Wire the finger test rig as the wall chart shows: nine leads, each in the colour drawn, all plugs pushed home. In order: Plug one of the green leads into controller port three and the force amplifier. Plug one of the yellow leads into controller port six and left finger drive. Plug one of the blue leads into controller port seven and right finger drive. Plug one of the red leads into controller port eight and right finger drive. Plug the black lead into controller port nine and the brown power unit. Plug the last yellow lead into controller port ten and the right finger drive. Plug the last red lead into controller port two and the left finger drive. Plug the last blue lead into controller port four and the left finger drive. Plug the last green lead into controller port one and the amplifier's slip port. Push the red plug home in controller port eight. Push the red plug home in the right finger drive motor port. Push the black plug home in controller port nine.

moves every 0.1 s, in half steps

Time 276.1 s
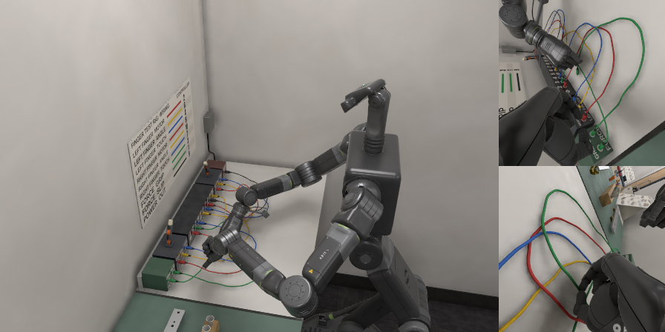C533 R475827608458591509481501402000t517537607i519551608m506545564r490543557l478542552e564779667 L460799554437578499477480405007t517469606i518437608m506457574r490460566l479461560e533757474

Rt501500498i500502498m500498503r500499502l501498502
Rt501496499i499509499m500499507r500498504l501498506
Rt500494501i498511500m500500505r500498507l500499504
Rt500494501i499509501m500500503
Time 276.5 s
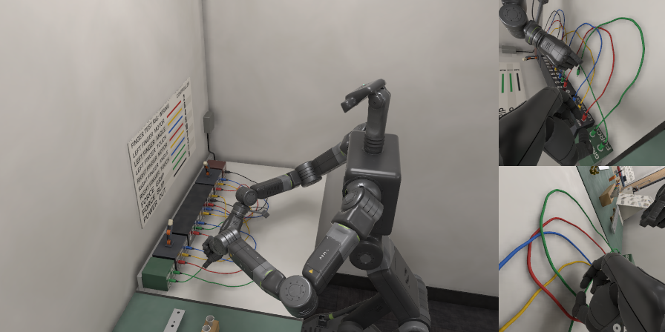C533 R475827608458591508481501402002t518534606i518559607m506543569r490541561l479539556e564779667 L460799554437578499477480405007t517469606i518437608m506457574r490460566l479461560e533757474

Rm500500502r500499505l500500502
Rt500499500i500501500m500500502r500500502
Rm500500502
Rm500500502l501500501
Rm500500502
R502494502m500500502l500500501
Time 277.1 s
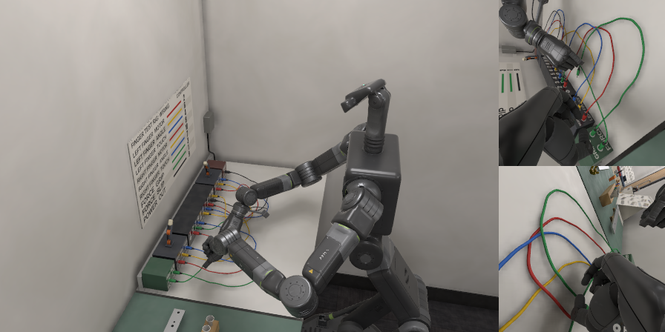C533 R475827608458591508481501402007t518531607i518563608m506543573r490540566l479539559e564779667 L460799554437578499477480405007t517469606i518437608m506457574r490460566l479461560e533757474

R502488502
R502478502
R500466502
R491464505501500506500
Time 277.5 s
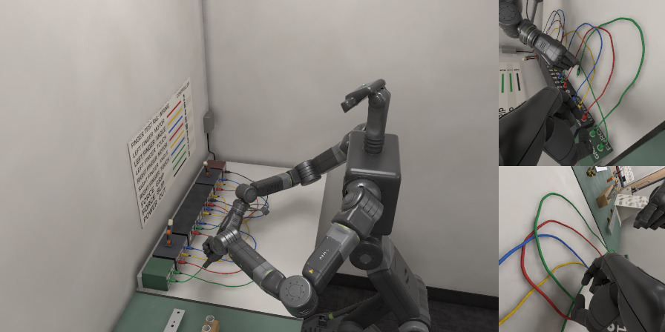C533 R475822608458590508481501402007t518531607i518563608m506543574r490540566l478539559e563778667 L460799554437578499477480405007t517469606i518437608m506457574r490460566l479461560e533757474

R475476507502500516500
R461494511503500526500
R449504513502498532500
R451506512502498532500
